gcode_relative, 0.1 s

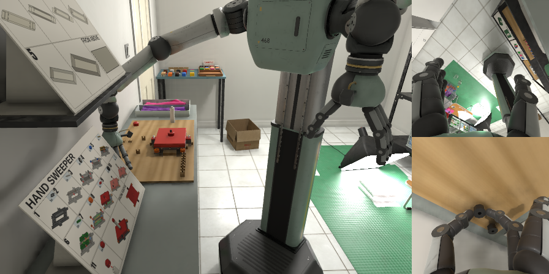R 592 -453 834, 12 9 -99, -3 100 9, 21, tips 0 -21 145, 23 98 133, 0 17 147, -23 103 129. L 455 359 1158, 0 0 -100, 0 -100 0, 126, tips 0 76 145, 23 -74 147, 0 -74 147, -23 -74 147. Base. Camera 1032 502 1400, -66 -63 -41, -69 72 0

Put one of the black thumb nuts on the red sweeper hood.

T1 G91 G1 X0.0 Y0.0 Z0.0 A0.0 B0.0 C0.0 S5.3
T1 M100 (thumb) 0.0 3.4 -1.8
T1 M100 (index) 0.0 -2.6 2.4
T1 M100 (middle) 0.0 -5.9 -3.5
T1 M100 (ring) 0.0 -4.0 3.0
